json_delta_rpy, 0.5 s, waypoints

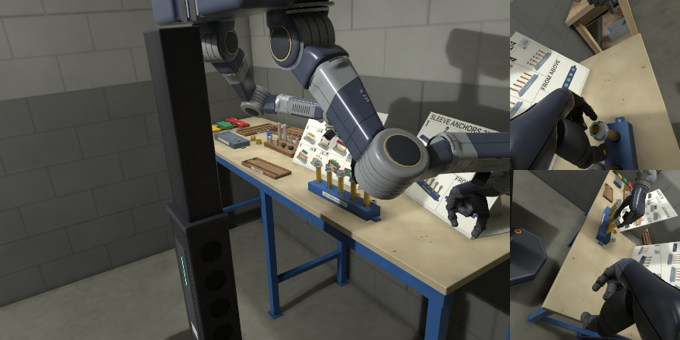R 376 -406 143, 0 0 -100, 14 99 0, 23, tips 16 20 124, 15 73 125, 7 43 74, -10 41 66, -21 39 60. L 432 -45 119, -1 1 -100, -41 91 1, 25, tips 14 -18 124, 15 -75 125, 7 -43 74, -10 -40 66, -21 -39 59. Base. Camera -358 -833 595, 42 83 -35, 87 -48 -8

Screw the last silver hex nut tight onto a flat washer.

{"right": {"position": {"x": -0.2, "y": -0.3, "z": -0.1}, "rotation": {"roll": -0.1, "pitch": 0.0, "yaw": 0.0}, "thumb": {"thumb_x": 0.1, "thumb_y": 0.0, "thumb_z": 0.0}, "index": {"index_x": 0.2, "index_y": -0.1, "index_z": 0.0}, "middle": {"middle_x": 0.0, "middle_y": 0.0, "middle_z": 0.1}, "ring": {"ring_x": 0.0, "ring_y": 0.1, "ring_z": 0.0}, "little": {"little_x": 0.1, "little_y": 0.0, "little_z": 0.0}}, "left": {"position": {"x": 1.0, "y": -0.2, "z": 0.5}, "rotation": {"roll": -0.1, "pitch": -0.6, "yaw": 53.1}, "grip": 0.27, "thumb": {"thumb_x": 0.1, "thumb_y": 0.1, "thumb_z": 0.0}, "index": {"index_x": 0.0, "index_y": 0.4, "index_z": 0.0}, "middle": {"middle_x": 0.0, "middle_y": -0.8, "middle_z": -0.5}, "ring": {"ring_x": 0.0, "ring_y": -0.1, "ring_z": -0.5}, "little": {"little_x": 0.2, "little_y": 0.1, "little_z": 0.0}}}
